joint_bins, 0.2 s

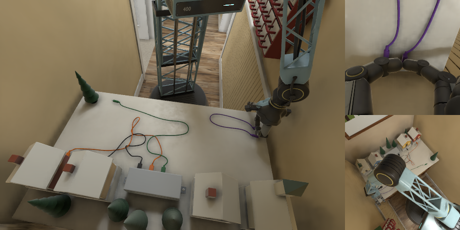R joints 6 59 25 105 -49 25 -101, 676 163 28, 2 5 -100, -90 43 1, 0, tips 0 -12 158, 30 125 157, 0 10 161, -30 124 157. Torso joints 658. Base. Camera 923 -321 676, -52 15 -84, 24 97 2

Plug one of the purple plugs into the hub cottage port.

128 129 127 127 127 127 128 0 128 127 127 128 128 128 128 129 127 128 128 128 128 128 128 128
